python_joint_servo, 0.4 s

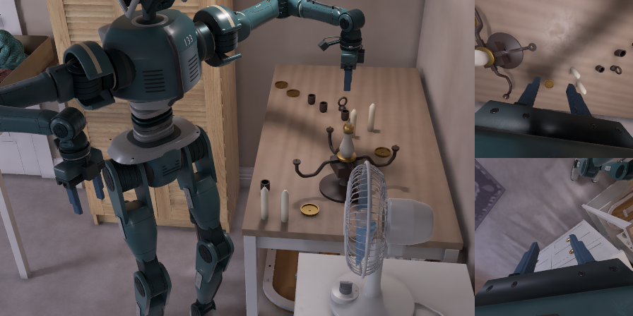R joints 78 95 -74 130 -88 88 -161, 316 -376 1082, 9 2 -100, -29 96 -1, 60. L joints 86 108 -83 107 92 -93 40, 275 554 1080, 0 1 -100, -64 77 1, 52. Torso joints 490. Base. Camera 1464 -779 1940, -68 50 -54, 61 79 -3
right.servo_j([1.368, 1.657, -1.287, 2.278, -1.539, 1.541, -2.811])
right.gripper.move(0.060)
left.servo_j([1.501, 1.879, -1.447, 1.872, 1.600, -1.618, 0.692])
left.gripper.move(0.052)
torso.move(0.490)
base.move(0.000, 0.000, 0.000)

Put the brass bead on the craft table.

left.servo_j([1.492, 1.643, -1.375, 1.884, 1.612, -1.685, 0.802])
